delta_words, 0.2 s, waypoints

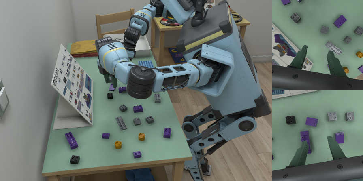R -86 761 1330, -30 95 -6, -21 0 98, 48. L -131 708 1082, 7 99 7, 70 1 -72, 49. Base. Camera 893, -1 57 82, 100 1 0

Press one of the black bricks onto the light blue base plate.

R left 29 down 28 near 48 tipaway 0 L left 23 down 21 near 55 tipaway 1 ccw 20 tipright 1 B500500500
